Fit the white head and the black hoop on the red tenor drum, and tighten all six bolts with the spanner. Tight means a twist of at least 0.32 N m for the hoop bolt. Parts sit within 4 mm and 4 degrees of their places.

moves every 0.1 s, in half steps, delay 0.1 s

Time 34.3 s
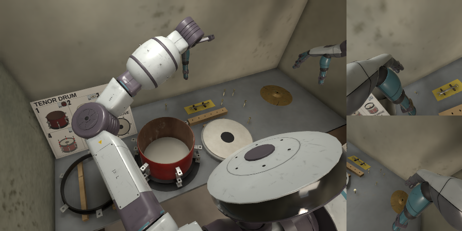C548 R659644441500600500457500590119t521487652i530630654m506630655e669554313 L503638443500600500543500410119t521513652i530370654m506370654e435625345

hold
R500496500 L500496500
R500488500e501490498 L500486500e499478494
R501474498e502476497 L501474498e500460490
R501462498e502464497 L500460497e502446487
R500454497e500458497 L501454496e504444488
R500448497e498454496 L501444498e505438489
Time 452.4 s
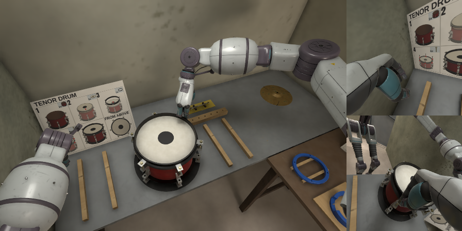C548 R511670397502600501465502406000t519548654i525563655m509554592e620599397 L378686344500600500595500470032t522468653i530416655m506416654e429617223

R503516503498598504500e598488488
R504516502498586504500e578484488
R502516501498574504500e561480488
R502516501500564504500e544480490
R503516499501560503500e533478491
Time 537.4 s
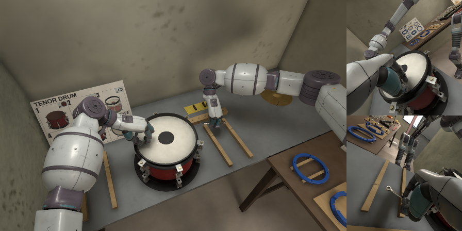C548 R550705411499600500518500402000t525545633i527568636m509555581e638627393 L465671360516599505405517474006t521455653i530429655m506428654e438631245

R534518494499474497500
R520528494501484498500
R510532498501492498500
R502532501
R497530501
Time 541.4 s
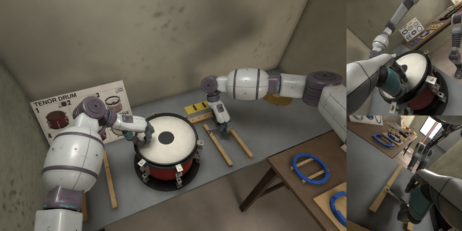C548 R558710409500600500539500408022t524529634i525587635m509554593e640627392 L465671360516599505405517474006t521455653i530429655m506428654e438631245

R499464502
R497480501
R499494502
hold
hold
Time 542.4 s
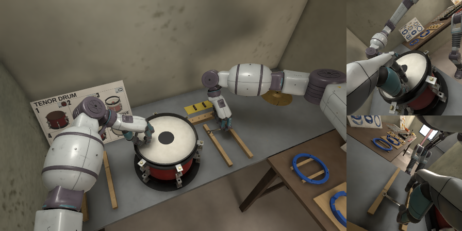C548 R558703409500600500539500408036t524521643i524600647m508555607e642625392 L465671360516599505405517474006t521455653i530429655m506428654e438631245

Rt498471505i506523502m498564537
Rt498482499m500544512
Rt498492498m501522500
hold
R499496502500502500500t499502500i500498500m500498499
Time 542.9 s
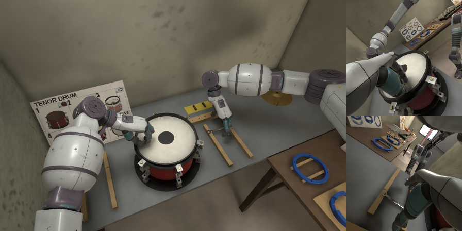C548 R558703409500600500539500408119t522487652i530630654m506626655e642625392 L465671360516599505405517474006t521455653i530429655m506428654e438631245

R499470502500514500500t500506501i500495501m500490500
R501438503498530499500t500509501i500492501m500488500
R503408504497542501500t500510501i500491501m500490500e541462497
R504394502497550501500t500511500i500490500m500490500e551456495
R504386502497554501500t500511500i500490500m500489500e554458492
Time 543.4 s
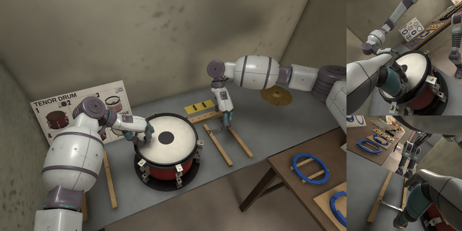C548 R558691409500600500521500402103t522496653i530621655m506616655e647621392 L465671360516599505405517474006t522455653i530429655m506428654e438631245

R505386503497554501500t500511500i500490500m500489500e553462490
R505384504497554501500t500511500i500489500m500489500e555462486
R503386503497556501500t500511500i500489500m500489500e553464485
R503386503495556502500t500511500i500489500m500489500e552468482
R505388504497556503500t500510500i500490500m500489500e550468482
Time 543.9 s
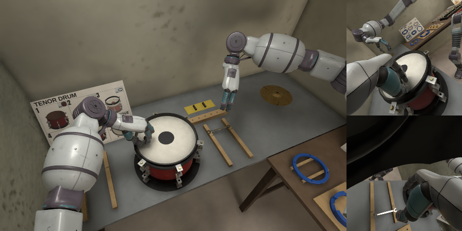C548 R559661410500600499472499404069t522512653i530605655m506600655e661610389 L465671360516599505405517474006t521455653i530429655m506428654e438631245

R506402505497564503500t500509500i500489500m500489500e563468474
R507426503497574503500t500509500i500489500m500488500
R507458503497580503500t500509500i500489500m500488500
R506484505498580504500t500510500i500489500m500495500
R506498505500580504500t500510500i500489500m500495500
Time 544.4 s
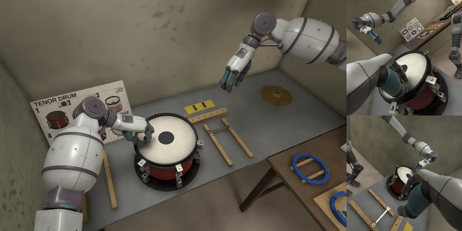C548 R561639410498600497422497438038t522526653i530588655m506582655e677604382 L465671360516599505405517474006t521455653i530429655m506428654e438631245

R505502503500582504500t500510500i500494500m500497500
R505510503500582504500t500500499m500499500
R505522503502580505500t500507498i500493498m500496499
R505554503502576505500t500501500i500498500m500499500 Lt501505501
R504588500502570505500t500503501
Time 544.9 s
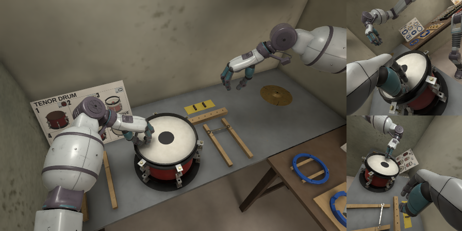C548 R562641411494600500401494513018t522537652i530576654m506576654e694601371 L465671360516599505405517474007t521455653i530429655m506428654e438631245

R504612502503562503500t500501501
R503618503505558503500t500506498i500495498m500498499
R502622501504556502500t500501500i500500499m500501500
R503620499504556502500i500501500
R502620501504554502500i500503501m500501500
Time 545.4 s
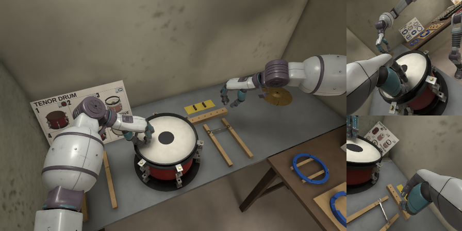C548 R563669412494600504423492563013t522541652i530574654m506576654e699601367 L465671360516599505405517474007t521455653i530429655m506428654e438631245

R503618503504554502500 Lt502504502
R502616501504552500500e455536536
R502608501504548500500
R499586502504536500500
R503566499503524499500
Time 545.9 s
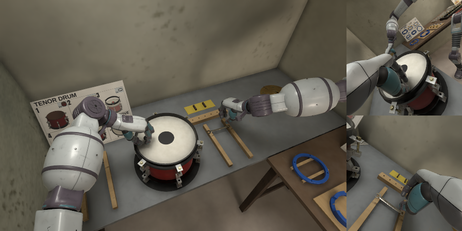C548 R564698413495600508459490591016t521539653i530576654m506576654e690609374 L465671360516599505405517474006t522455653i530429655m506428654e438631245

R502536501 Lt501505501
Lt501506501
R500502500501500498500
hold
R498502499 Lt501505501
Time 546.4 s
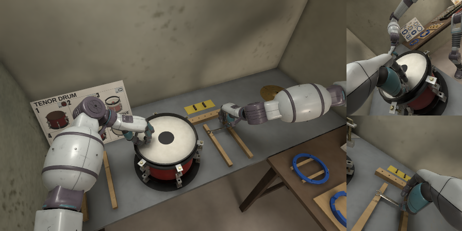C548 R565704413496599510466489593016t521539653i530576654m506576654e685613376 L465671360516599505405517474006t522455653i530429655m506428654e438631245

hold
hold
R501518498500502500500
R500532496500504500500
R500534496
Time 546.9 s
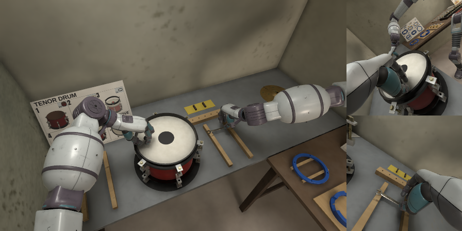C548 R565706412496599510466489594016t521539653i530576654m506576654e685614377 L465671360516599505405517474006t521455653i530429655m506428654e438631245

R498524499
R498518499
R498518499 Lt500505502
R500518500
R499518502
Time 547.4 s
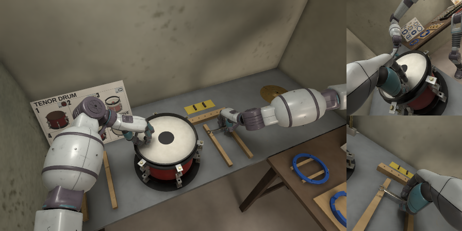C548 R565712411496599510467489594016t521539653i530576654m506576654e683616378 L465671360516599505405517474006t522455653i530429655m506428654e438631245

hold
hold
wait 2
Rt500502500i500499500m500499500
Rt500506500i500496500m500496500 Lt500506501
hold
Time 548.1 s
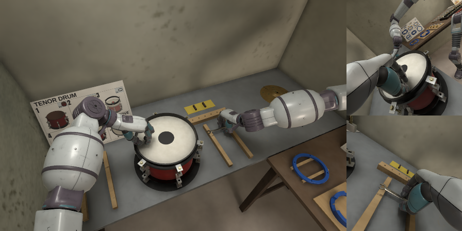C548 R565714412496599510467489594015t522540653i530576654m506576654e682617378 L465671360516599505405517474006t521455654i530429655m506428654e438631245

Rt500505500i500495500m500496500
Rt500505500i500495500m500496500
Rt499500500i500497500m500496500
Rt500501499i500499499m499500500 Lt500506501
Rt500505498i500497499m500500499
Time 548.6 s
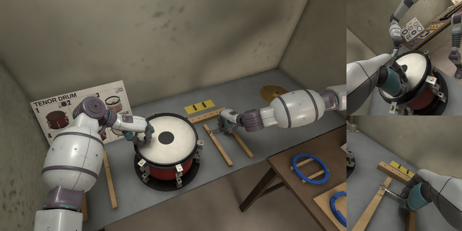C548 R565714412496599510467489594006t521544654i530571655m506571655e682617378 L465671360516599505405517474006t521455653i530429655m506428654e438631245

Rt501510497i500496498m500500499
Ri500495498m500498499
hold
R500500500t501506498i500496499m500498499
Rt500502500i500499500m500499500
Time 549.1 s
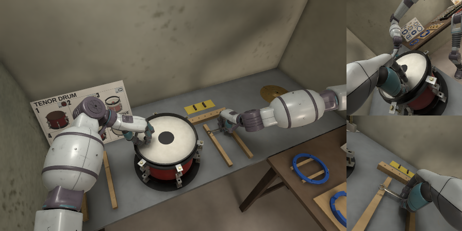C548 R565714412496599510467489594005t521546653i530571654m505572654e682617378 L465671360516599505405517474007t521455653i530429655m506428654e438631245

Rt500499500i500501500m500501500
hold
Rt500499500i500501500m500502500
Rt500499500i500501500
Rt500498500i500502500m500502500 Lt501505501
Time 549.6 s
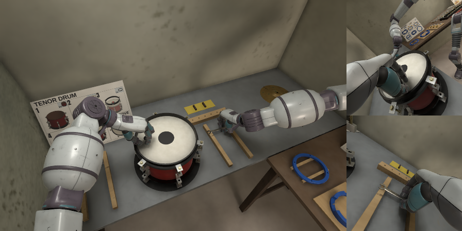C548 R565714411496599510467489594008t521544653i530572654m505573654e683617378 L465671360516599505405517474007t521455653i530429655m506428654e438631245

hold
Rt500498500
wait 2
R499500502t500499500
R499498502t500502500i499499500m500499500
Rt500506500i499495500m500495500
hold
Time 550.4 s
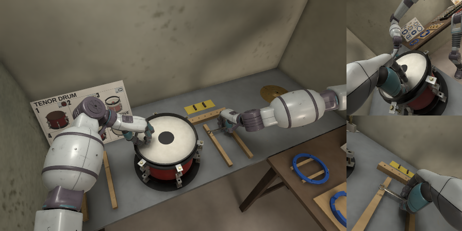C548 R565713412496599510467489594012t521542653i530574654m505575654e683617378 L465671360516599505405517474007t521455653i530429655m506428654e438631245

Rt500505500i500495500m500495500 Lt501504502
Rt501502499i500499499m501500499
Rt501506498i500497499m501499499
Rt501509497i500495498m501498499
hold
Ri500494498m500497499
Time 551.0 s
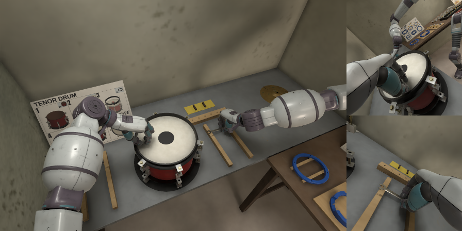C548 R565713412496599510467489594006t521546653i530571655m506572654e683617378 L465671360516599505405517474006t521455653i530429655m506428654e438631245

hold
Lt500505501
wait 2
Rt500504499i500497499m500499499
Rt500501500i500499500m500499500
Rt500499500i500501500m500501500 Lt500506501
Ri500501500m500501500
Rt500499500i500501500m500502500
Rt500499500i500502500m500502500
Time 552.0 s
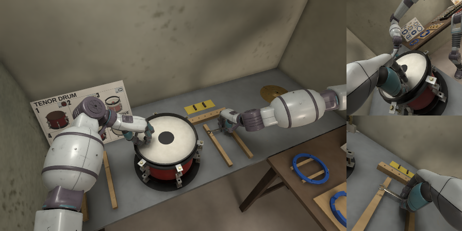C548 R565713412496599510467489594007t521544654i530572655m506572655e683617378 L465671360516599505405517474006t521455653i530429655m506428654e438631245

Rt500498500i500502500m500502500
hold
Rt500498500
hold
Lt500505502
R498502499
Rt500505500i500496500m500496500
Rt500507500i500494500m500495500
R499502502m500495500
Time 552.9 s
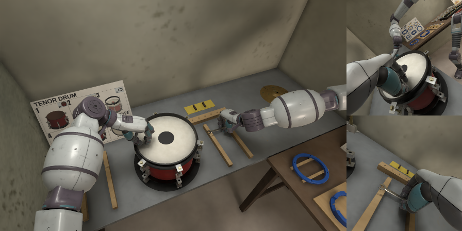C548 R565713411496599510467489594011t521542654i530574655m506574655e683617378 L465671360516599505405517474006t521455654i530429655m506428654e438631245

Rt500502499i500498499m500499499
Rt501505498i500497498m500499499
Rt501509497i500495498m500498499
Rt501510497i499494498 Lt500506501
Rm500497499
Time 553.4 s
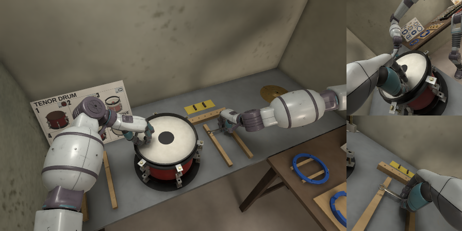C548 R565713412496599510467489594005t521545653i530571655m506571654e683617378 L465671360516599505405517474006t521455654i530429655m506428654e438631245

hold
Ri500494498
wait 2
R497474501
R495446502500498500500
R489422504500494500500 Lt500506501
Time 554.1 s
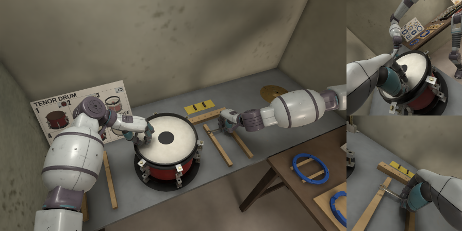C548 R565712411496599510467489594004t521546653i530571655m506571655e683616378 L465671360516599505405517474006t521455653i530429655m506428654e438631245

R482414505498490499500
R467408509498482499500
R451410515500472500500e496476505
R430426518500464500500
R415440522500458500500
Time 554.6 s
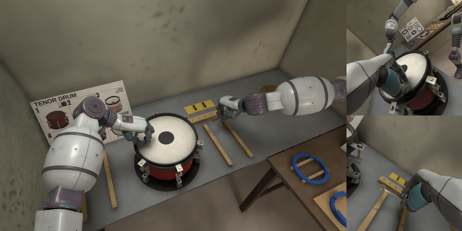C548 R558690413495599509455490589004t521546653i530571655m506571655e685610377 L465671360516599505405517474007t521456653i530429655m506428654e438631245

R408452523500454500500 Lt501505501
R405454524499452502500 Lt501505501
R408454523499452502500
R413456521499456502500
R427462519499462502500
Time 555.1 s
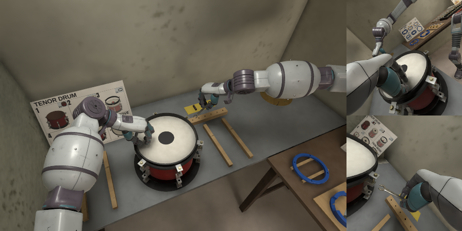C548 R537677418493599507426490566004t521546653i530571655m506571655e673611384 L465671360516599505405517474007t521455653i530429655m506428654e438631245

R444472516499468502500e456492519 Lt500504502
R467494509499480502500
R482512505499490502500
R495522502500496500500 Lt500505501
R499512502
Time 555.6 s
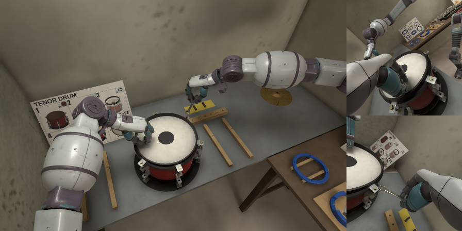C548 R522671421491599504410490543004t521546653i530571655m506571655e664610388 L465671360516599505405517474006t521454653i530429655m506428654e438631245

R499506502
hold
hold
hold
R502504501497500505500
